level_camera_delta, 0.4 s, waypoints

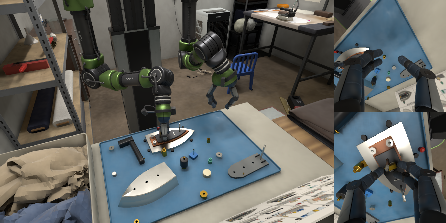R -33 569 621, 0 100 1, -3 -1 100, 24, tips 0 -22 145, 12 24 147, -12 13 144. L 194 461 668, 0 100 0, 93 0 -38, 34, tips 0 26 146, 12 -25 147, -12 -25 146. Base. Camera 1419, -2 59 81, 100 4 0

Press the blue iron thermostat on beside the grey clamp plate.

R434427458499527501503t500500501i500498500m500508502 L428550418501527501501t500499500i500500500m500500500 B500500500
